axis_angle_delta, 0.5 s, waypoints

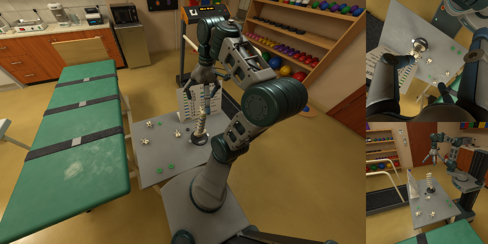R 413 -121 475, 1 0 -100, 25 97 0, 87, tips 0 -51 158, 124 0 138, 0 54 158, -124 0 138. Base. Head -22 52. Camera 10 135 858, 58 -23 -78, -37 -93 0

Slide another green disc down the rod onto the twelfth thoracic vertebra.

position: -6.3 13.5 -8.7; rotation: 0.01 0.01 -1.00 33.3; gripper: 4.4; thumb: 0.0 2.0 -3.0; index: 0.0 0.0 0.0; middle: 0.0 -2.4 -3.0; ring: 0.0 0.0 0.0
base: 0.0 0.0 0.0
